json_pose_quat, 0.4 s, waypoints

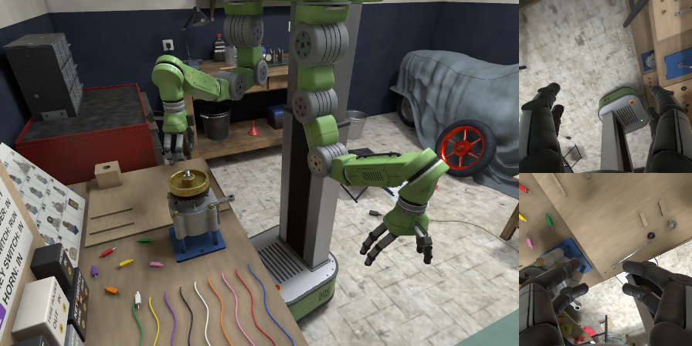R 442 1 202, 1 1 -100, -62 -78 -1, 57, tips 18 -43 144, 18 30 131, -18 32 133, -18 -33 135. L 114 573 70, 0 0 -100, 85 -52 0, 126, tips 18 74 147, 18 -74 147, -18 -74 147, -18 74 147. Base. Camera 693 832 645, -47 -71 -52, -83 55 -1
{"right": {"position": [0.442, 0.001, 0.202], "rotation": [0.007, -0.944, 0.329, -0.002], "gripper": 0.057, "thumb": [0.018, -0.043, 0.144], "index": [0.018, 0.030, 0.131], "middle": [-0.018, 0.032, 0.133], "ring": [-0.018, -0.033, 0.135]}, "left": {"position": [0.114, 0.573, 0.070], "rotation": [0.001, -0.873, -0.487, -0.002], "gripper": 0.126, "thumb": [0.018, 0.074, 0.147], "index": [0.018, -0.074, 0.147], "middle": [-0.018, -0.074, 0.147], "ring": [-0.018, 0.074, 0.147]}, "base": [0.000, 0.000, 0.000]}

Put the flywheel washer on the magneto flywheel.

{"right": {"position": [0.405, -0.076, 0.140], "rotation": [-0.001, -0.979, 0.202, 0.002], "gripper": 0.039, "thumb": [0.018, -0.029, 0.132], "index": [0.018, 0.027, 0.131], "middle": [-0.018, 0.027, 0.130], "ring": [-0.018, -0.026, 0.130]}, "left": {"position": [0.114, 0.572, 0.070]}}
